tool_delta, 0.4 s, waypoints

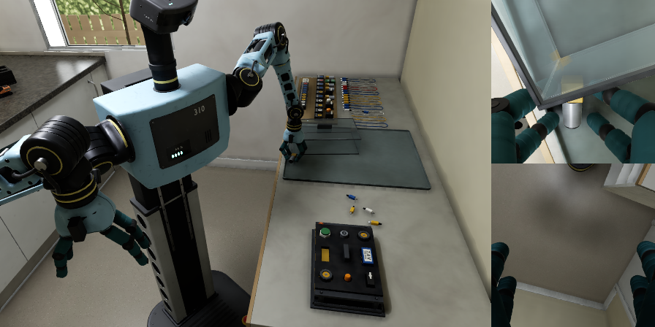R -266 461 397, 0 100 0, 99 0 15, 112, tips 19 -66 131, 19 66 131, -19 66 131, -19 -66 131. L 161 854 1253, 0 100 0, 91 0 -41, 27, tips 19 21 131, 19 -22 131, -19 -21 131, -19 22 131. Base. Camera 881, -3 58 82, 100 5 0

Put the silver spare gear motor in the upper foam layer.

R500500500500500500500t500500500i500500500m500500500r500500500 L500500500500500500490t500496500i500505500m500505500r500495500 B500500500
